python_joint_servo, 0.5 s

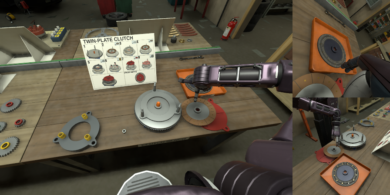R joints 113 68 -135 119 49 -81 102, 437 -364 976, -12 -12 -99, 70 -71 0, 81, tips 13 -11 103, 20 89 104, 5 90 105, -8 34 55, -18 33 50. Torso joints 719. Base. Head -13 52. Camera 124 -20 1433, 60 -14 -79, -23 -97 0
arm.servo_j([1.969, 1.181, -2.348, 2.075, 0.862, -1.405, 1.778])
arm.gripper.move(0.081)
arm.move_thumb(0.013, -0.011, 0.103)
arm.move_index(0.020, 0.089, 0.104)
arm.move_middle(0.005, 0.090, 0.105)
arm.move_ring(-0.008, 0.034, 0.055)
arm.move_little(-0.018, 0.033, 0.050)
torso.move(0.719)
base.move(0.000, 0.000, 0.000)
head.move(-0.231, 0.907)

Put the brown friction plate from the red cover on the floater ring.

arm.servo_j([1.818, 1.211, -2.331, 1.963, 0.762, -1.321, 1.843])
arm.move_index(0.020, 0.090, 0.104)
arm.move_little(-0.018, 0.033, 0.051)
torso.move(0.721)
